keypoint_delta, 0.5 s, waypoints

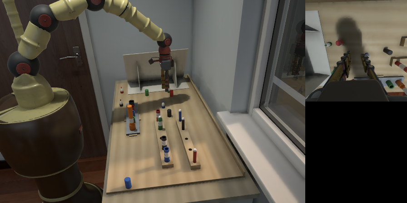R 39 612 1242, -1 100 -1, 11 -1 -99, 34. Base. Camera 732, -3 49 87, 100 7 0

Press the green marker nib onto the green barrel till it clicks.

R521533632501500502501501502 B500500500
